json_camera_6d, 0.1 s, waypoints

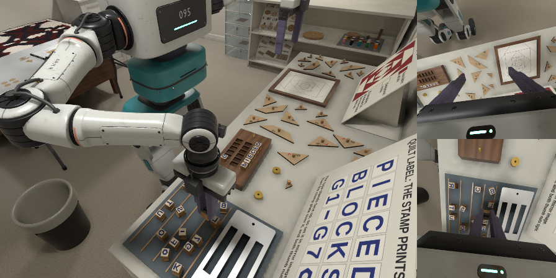R -4 177 580, 4 74 67, 82 36 -45, 18. L 299 -359 896, 4 74 67, 63 -54 56, 128. Base. Camera 1387, -4 -74 -67
{"right": {"position": [-0.004, 0.177, 0.580], "rotation": [0.570, -0.571, 0.591, 0.820, 0.359, -0.445], "gripper": 0.018}, "left": {"position": [0.299, -0.359, 0.896], "rotation": [-0.774, -0.403, 0.488, 0.632, -0.540, 0.556], "gripper": 0.128}, "base": [0.000, 0.000, 0.000]}

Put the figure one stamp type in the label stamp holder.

{"right": {"position": [0.004, 0.157, 0.599], "rotation": [0.570, -0.571, 0.591, 0.821, 0.360, -0.444], "gripper": 0.012}, "left": {"position": [0.299, -0.359, 0.895], "rotation": [-0.774, -0.403, 0.488, 0.632, -0.540, 0.556], "gripper": 0.128}, "base": [-0.001, 0.000, 0.000]}
